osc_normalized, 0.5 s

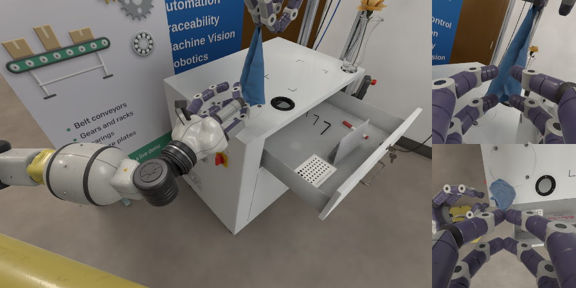R 780 70 1215, -1 0 -100, 77 -63 0, 0, tips 30 -9 235, 29 14 235, -29 8 236, -29 -11 235. L 716 141 1013, 95 -28 12, -30 -90 31, 18, tips 29 22 235, 29 -22 235, -29 -22 234, -29 22 235. Camera 149 23 1397, 67 20 -71, 29 -96 0

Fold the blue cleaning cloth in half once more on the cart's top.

[0.011, -0.006, -0.005, 0.000, 0.000, 0.000, 1.00, 0.000, 0.000, 0.000, 0.000, 0.000, 0.000, 0.000, 0.000, 0.000, 0.000, 0.000, 0.000, 0.016, -0.081, -0.011, -0.042, 0.006, 0.093, 0.81, 0.000, 0.000, 0.000, 0.000, 0.000, 0.000, 0.000, 0.000, 0.000, 0.000, 0.000, 0.000]
